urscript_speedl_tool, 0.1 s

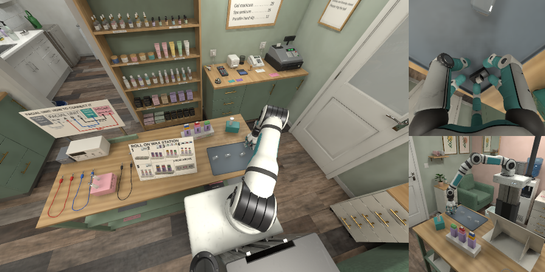R 393 979 644, 1 100 0, 1 0 100, 49, tips 0 -33 146, 31 -10 146, 19 26 146, -19 26 146, -31 -10 147. Base. Head -14 53. Camera 1002, 0 80 60, 100 0 0

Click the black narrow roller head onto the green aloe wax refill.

speedl(in_tool([0.001, -0.017, 0.006, 0.00, 0.00, 0.00]), a=5)
rq_move(176)
set_thumb([0.000, 0.000, 0.000])
set_index([0.000, 0.000, 0.000])
set_middle([0.000, 0.000, 0.000])
set_ring([0.000, 0.000, 0.000])
set_little([0.000, 0.000, 0.000])
set_base([0.000, 0.000, 0.00])
set_head([0.00, 0.00])
